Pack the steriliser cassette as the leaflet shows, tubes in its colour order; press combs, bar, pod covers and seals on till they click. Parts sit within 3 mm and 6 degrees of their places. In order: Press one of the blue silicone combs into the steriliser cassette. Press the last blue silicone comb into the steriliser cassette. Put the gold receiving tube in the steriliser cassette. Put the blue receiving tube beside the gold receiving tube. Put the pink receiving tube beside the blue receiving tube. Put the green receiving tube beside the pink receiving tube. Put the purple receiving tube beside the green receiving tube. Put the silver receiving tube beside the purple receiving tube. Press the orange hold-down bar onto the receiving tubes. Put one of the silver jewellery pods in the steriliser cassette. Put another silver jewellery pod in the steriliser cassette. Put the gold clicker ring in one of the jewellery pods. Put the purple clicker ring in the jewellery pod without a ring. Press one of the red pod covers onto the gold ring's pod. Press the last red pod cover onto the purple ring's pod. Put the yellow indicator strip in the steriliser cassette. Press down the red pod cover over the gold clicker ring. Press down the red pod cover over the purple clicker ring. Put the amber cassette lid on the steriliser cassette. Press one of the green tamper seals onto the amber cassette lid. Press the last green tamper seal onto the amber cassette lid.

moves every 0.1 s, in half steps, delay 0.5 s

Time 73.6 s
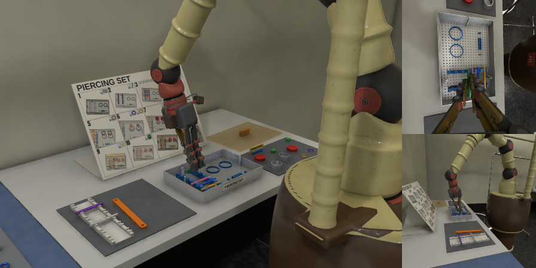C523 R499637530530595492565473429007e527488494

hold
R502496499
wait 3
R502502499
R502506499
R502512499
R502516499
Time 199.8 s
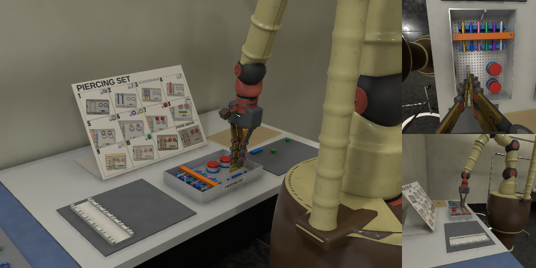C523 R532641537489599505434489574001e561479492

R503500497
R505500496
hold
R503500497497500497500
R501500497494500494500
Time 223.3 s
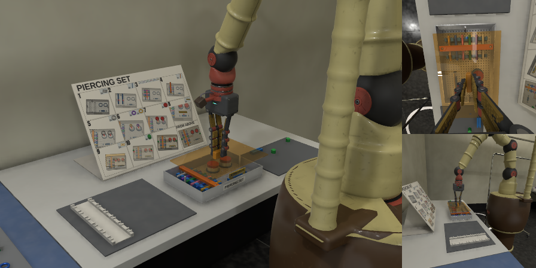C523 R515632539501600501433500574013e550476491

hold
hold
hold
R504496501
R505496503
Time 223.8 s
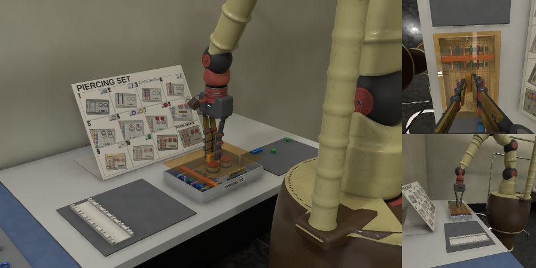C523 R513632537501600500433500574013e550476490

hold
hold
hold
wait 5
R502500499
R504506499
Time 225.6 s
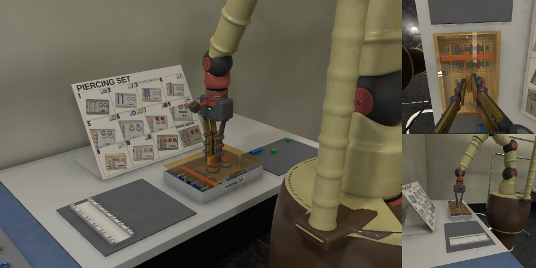C523 R513635538501600500433500574013e549478492

R504502499
R504506499
R502508499
R502508499
hold
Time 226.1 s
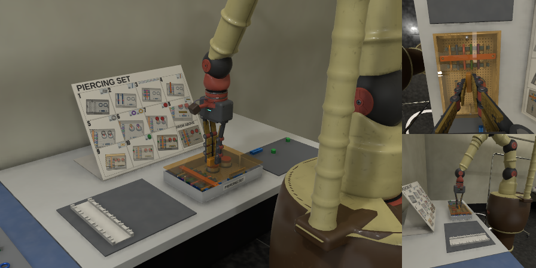C523 R513635538501600500433500574013e548478492

hold
R504500499500500500514
R504500499500500500510
hold
hold
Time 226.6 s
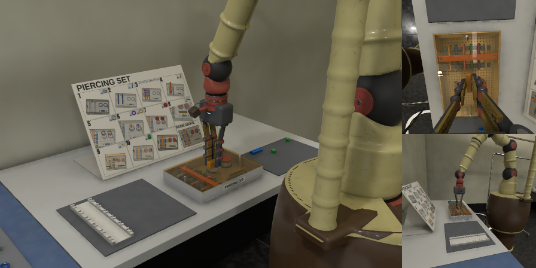C523 R513638538501600500433500574013e547480494

hold
hold
hold
hold
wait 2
R502490499
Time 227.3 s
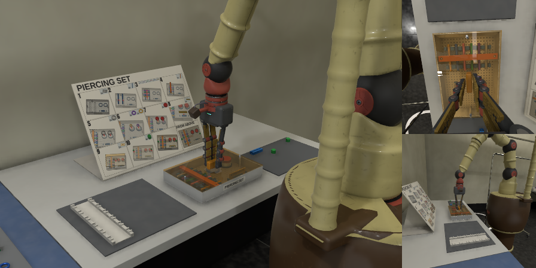C523 R513638538501600500433500574024e547480494

R503482501500498500500
R511468507500492500500
R522462516498484501506
R540466531499470503500
R555476547500456500500
R567486556502448499500
R570494561502442499500
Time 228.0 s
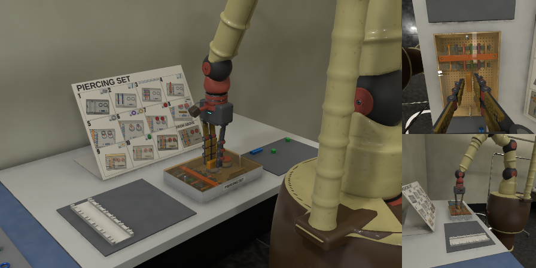C523 R514636538501600500432500574024e549478492

R570498561500440500500
R570496561499440498500
R572496561501442497500
R572498561504442499500
R572498561502440499500
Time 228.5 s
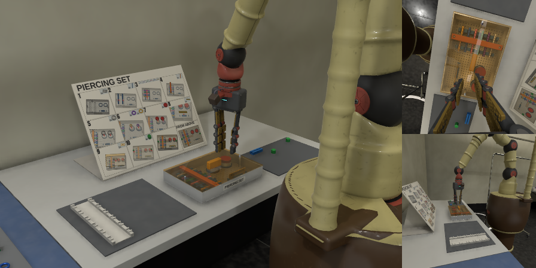C523 R528630550500600500408500539030e558476496

R572498559502440499500
R570498559502442499500
R567502556501446497500
R556506549503452497500
R546514538504460499500
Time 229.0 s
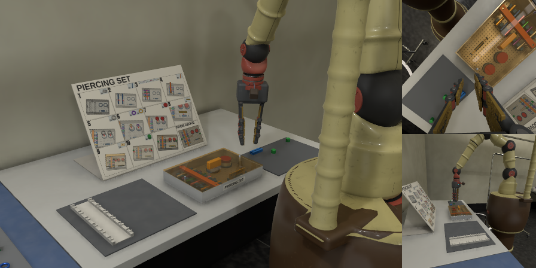C523 R545630565499600500400499491030e567478505

R535520529502470499500
R525524519501478497500
R514526510501486497500
R505522503
R501516497
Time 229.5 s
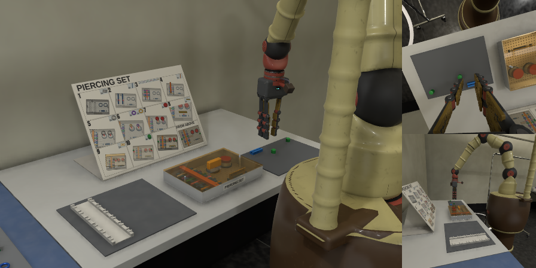C523 R562631580499600500417499444030e575483514

R501508497
hold
hold
hold
hold
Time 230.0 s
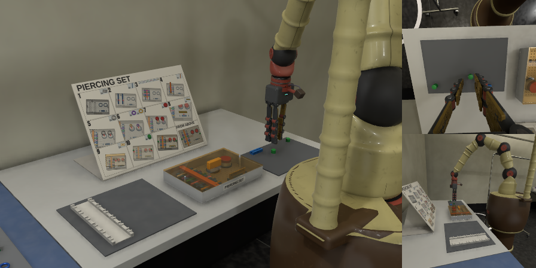C523 R567639585500600499426500433030e576488519

R497496497
R496496495
R496496495
hold
hold
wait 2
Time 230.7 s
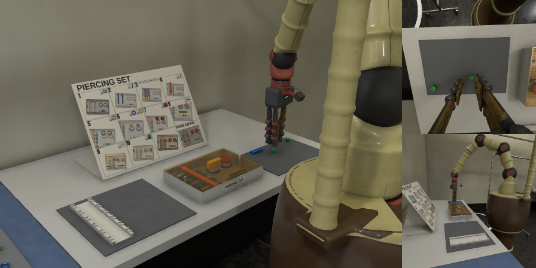C523 R567639585500600500426500433030e575488519

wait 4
R499502496
R497510497
R496520495
R496524495
R498522494
R499516498
R501510497
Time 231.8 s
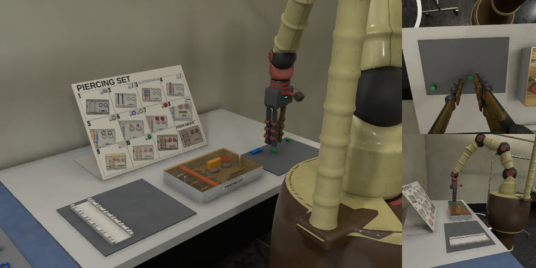C523 R567640584500600500426500433030e575489519

R501506496
R499502496
hold
hold
R501496496500500500478
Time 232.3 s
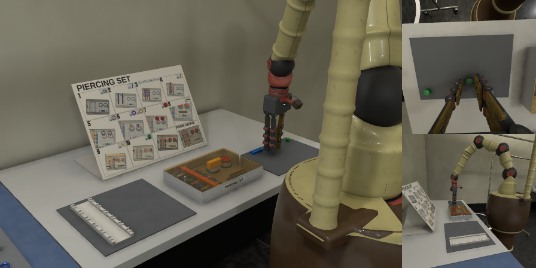C523 R566646584500600500426500433030e575493522

hold
hold
R499498498
hold
hold
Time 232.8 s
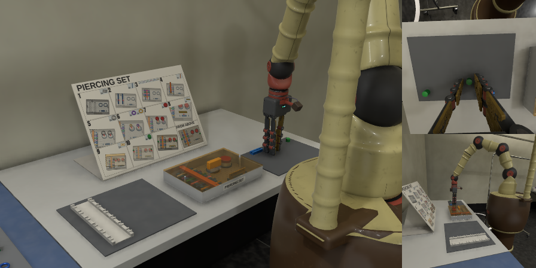C523 R566647584500600500426500433030e574493522

hold
hold
hold
hold
hold
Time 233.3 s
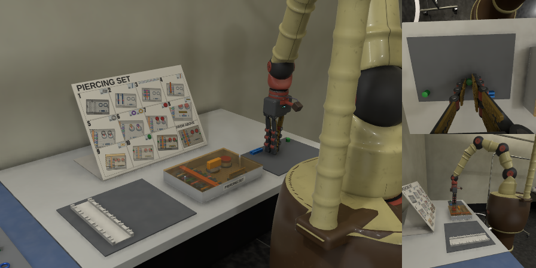C523 R566647584500600500426500433014e574493523

hold
R499490498
R499480498
R499460498
R498444494
R491432490
R481432481
R464448468
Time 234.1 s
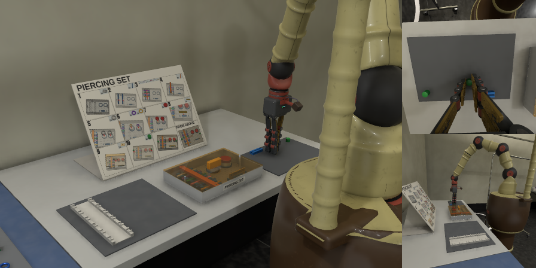C523 R566646584500600500426500433014e575492522

R448468452
R434484439
R425492432
R421496427
R422496429
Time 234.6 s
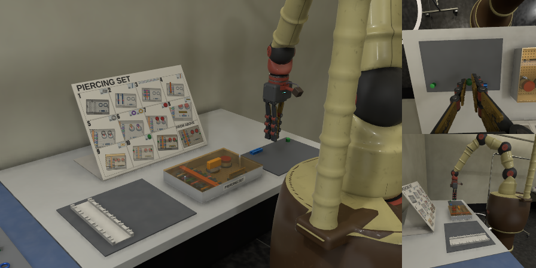C523 R563631582500600501426501433014e574482512

R424496428
R424498428
R422498429
R422498429
R422498429
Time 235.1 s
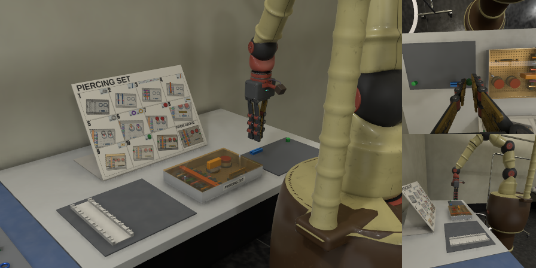C523 R544629565501600501426501433014e564477502

R424498428
R424498428
R425498430
R428500435
R434502439
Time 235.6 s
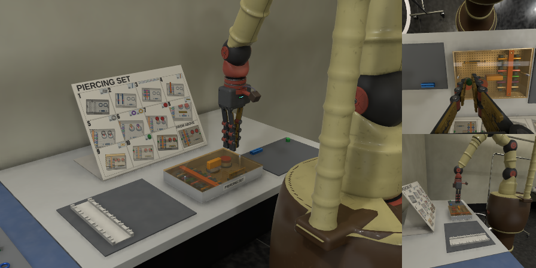C523 R521629544501600501426502433014e554475492

R443506447
R452510457
R467512469
R479512480
R490510489
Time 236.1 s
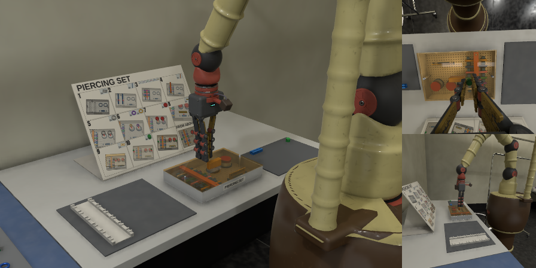C523 R503629528501600501426502433014e545475484

R501506496
R504502499
hold
hold
hold
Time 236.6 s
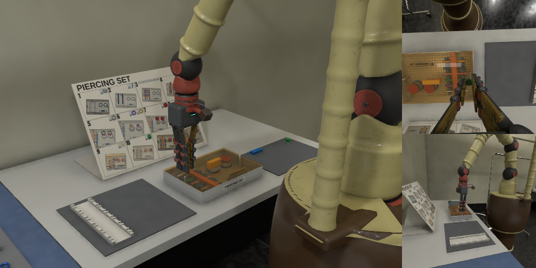C523 R492633518501600500426501433014e539477481

hold
hold
R504496501
R507496502
hold
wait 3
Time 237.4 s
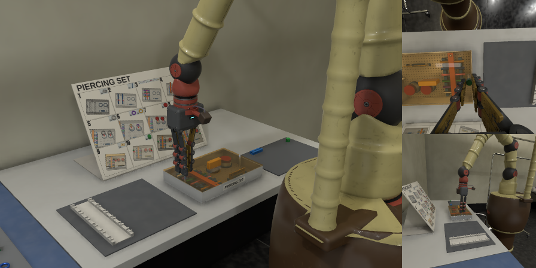C523 R492634518500600500426500433014e539478482

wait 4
R502502499
R500508500
R500510500
R500508500501500502500
R503504501
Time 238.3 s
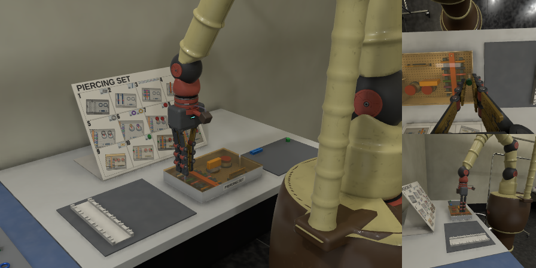C523 R493634519500600500426500433014e539478482

R504502501
hold
R500498500
R501498497
hold
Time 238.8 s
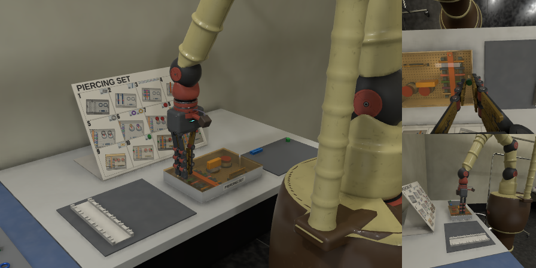C523 R492636519500600500426500433014e537479483

R504502499
R503508501
R503510501
R502508499
R502508499
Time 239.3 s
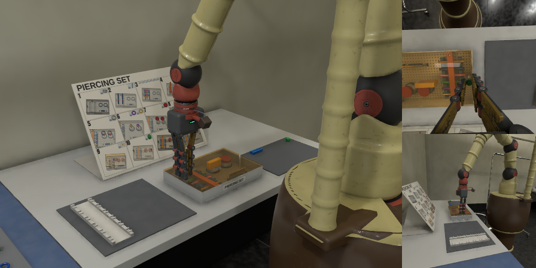C523 R492637519500600500426500433014e537480483

hold
R502504499
R502500499
hold
hold
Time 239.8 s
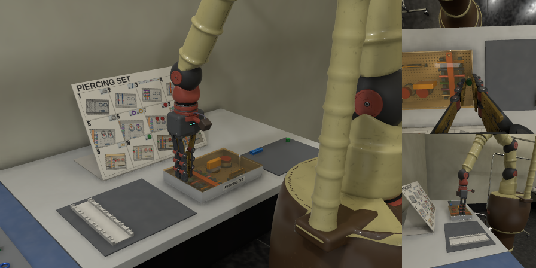C523 R492638519500600500426500433014e536481484

R502496499
R502494499
hold
hold
R502496499
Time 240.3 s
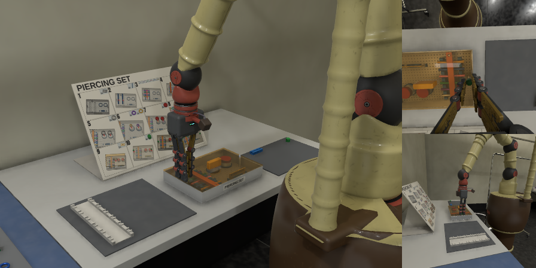C523 R492638519500600500426500433014e536481484

R502498499500500500514
R502498499500500500508
hold
hold
hold
hold
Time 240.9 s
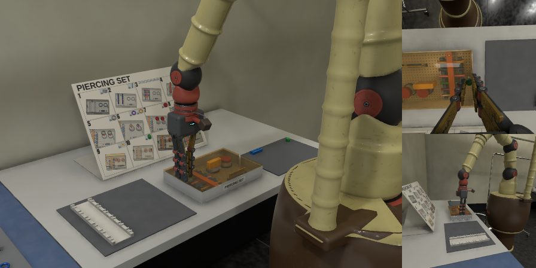C523 R492638519500600500426500433014e536481484

hold
hold
R504490501
R504482501
R508470506
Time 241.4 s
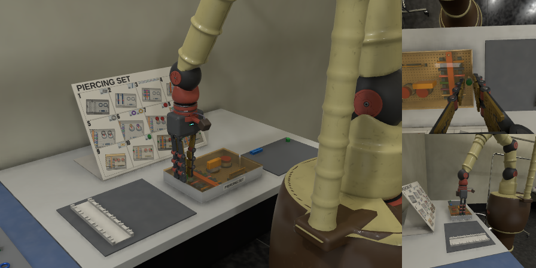C523 R492638519500600500426500433022e536481484

R517462513500500500508
R533462529
R548472545
R563484559
R571492569
R574498573
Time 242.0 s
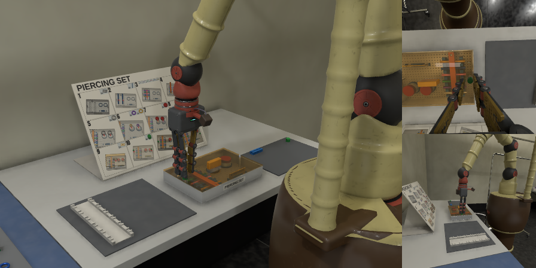C523 R493633520500600500426500433022e540477482

R574498573
R575498570
R575496570
R575498570
R574498573
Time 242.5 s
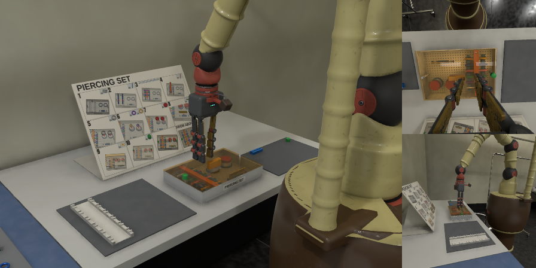C523 R510630536499600500426499433030e549475489

R574498573
R574498573
R574498573
R574498573
R574498573
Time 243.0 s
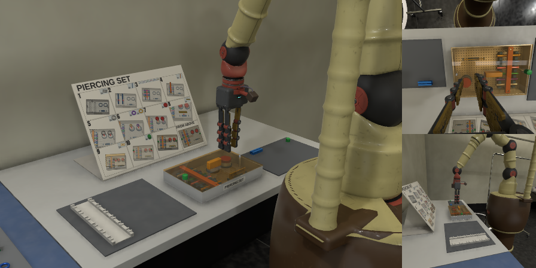C523 R529630555499600499426499433030e558477499

R574496571
R574498571
R574498571
R572498571
R571496569
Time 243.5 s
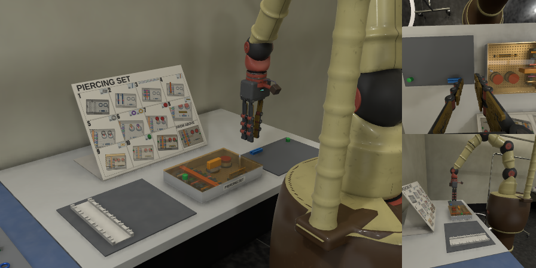C523 R551630577499600499426499433030e568481509

R568500566
R565502563
R555508552
R543514543
R530522528
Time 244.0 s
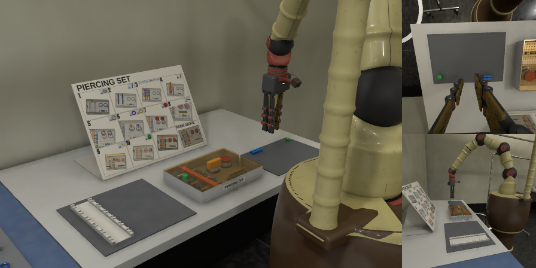C523 R571630596499600499426499433030e577487520

R521524518
R512522511
R505518503
R499514498
R499508496
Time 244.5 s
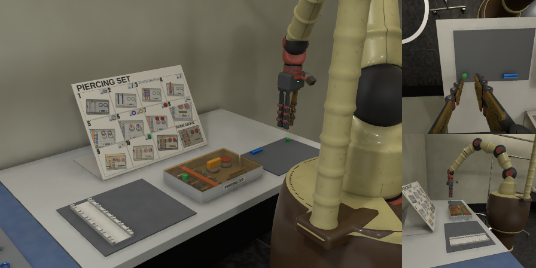C523 R582634608500600499426499433030e584496529

hold
hold
hold
hold
hold
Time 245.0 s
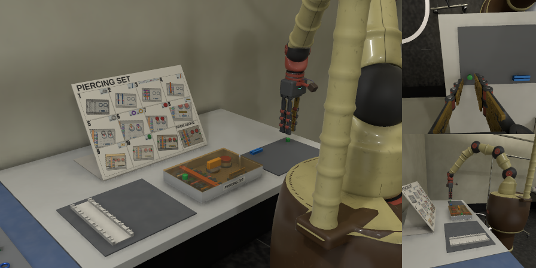C523 R584639610500600500426500433030e584500532

R496496495
hold
hold
hold
hold
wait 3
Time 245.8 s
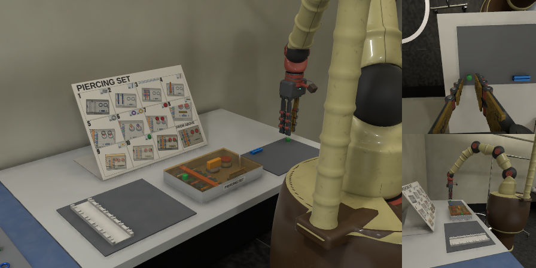C523 R584639610500600500426500433030e584499532

hold
R499502496
R501510496
R501518496
R501522497
R499522498
R499518496
R499510496
R501504496
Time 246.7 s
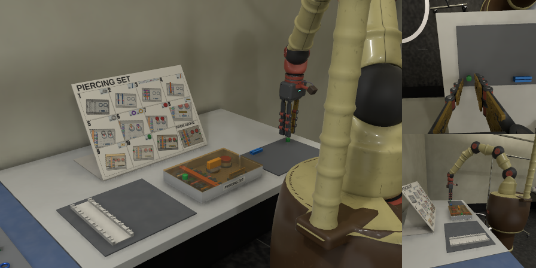C523 R584643609500600500426500433030e584501533

hold
hold
R499496498500500500478
hold
hold
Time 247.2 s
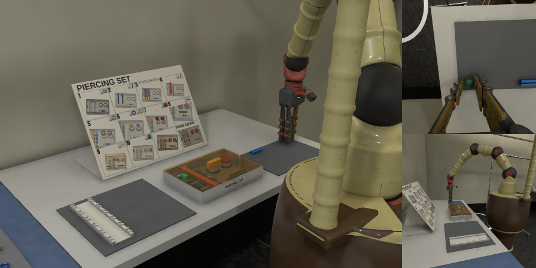C523 R584647609500600500426500433030e584504534

hold
hold
hold
hold
hold
hold
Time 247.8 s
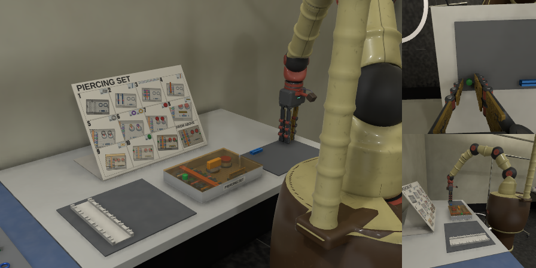C523 R584647609500600500426500433022e584504535

hold
hold
hold
R499490498
R499480498
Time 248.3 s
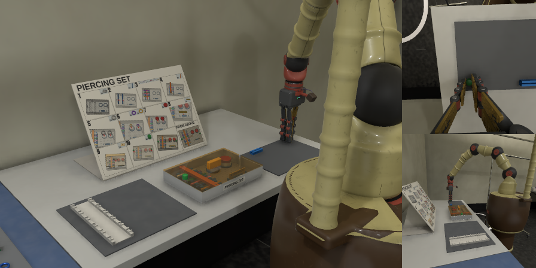C523 R584647609500600500426500433014e584504535

R499460498
R499444496
R492434490
R483434480
R469448464500500500500
R457464451
R444482438
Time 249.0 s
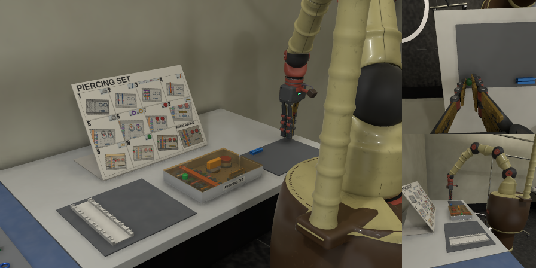C523 R584638609500600500426500433014e584499532

R435490431
R432496426
R431496424
R431496424
R433496423
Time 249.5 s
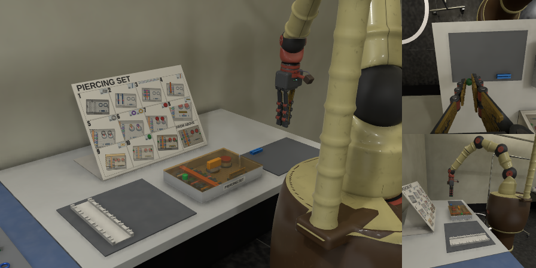C523 R573629598500600501426501433014e580488522

R432496426
R432498426
R435500429
R440502433
R449506441
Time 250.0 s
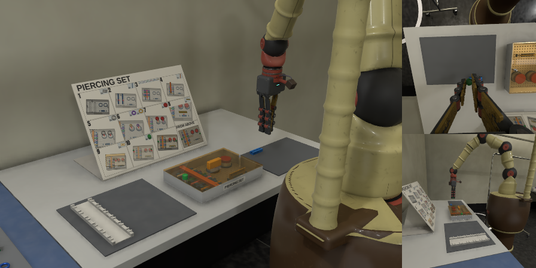C523 R556629580501600501426501433014e571481511

R459510450
R470512466
R481510479
R490508489
R498506494
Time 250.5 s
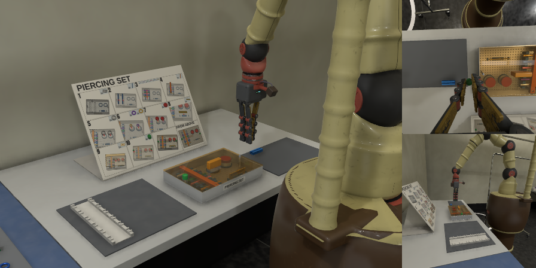C523 R538630560501600501426501433014e563478502

hold
hold
hold
hold
hold
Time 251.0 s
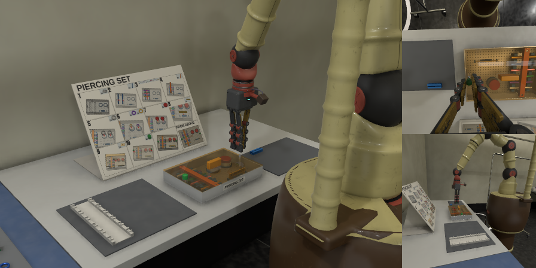C523 R534633556500600500426500433014e559479501

R504498501
hold
hold
hold
hold
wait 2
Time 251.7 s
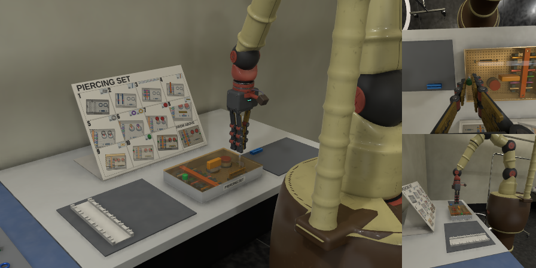C523 R534633557500600500426500433014e560479501

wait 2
R504502499
R503508497
R503512495
R501510496
R501506497
hold
R502498499
hold
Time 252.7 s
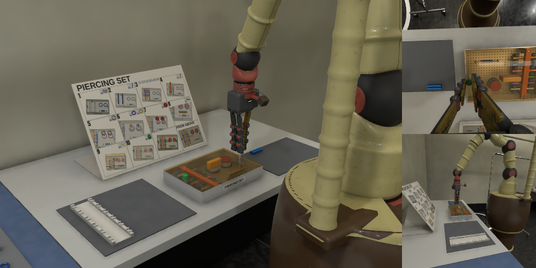C523 R534635556500600500426500433014e559480502

R501498497
R501500497
R502504499
R502506499
R502508499
R502508499
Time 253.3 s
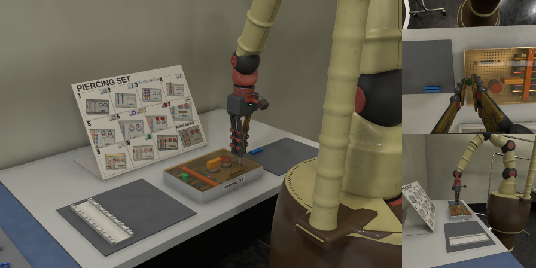C523 R534637556500600500426500433014e559481503

hold
hold
R502504499
R502500499
hold
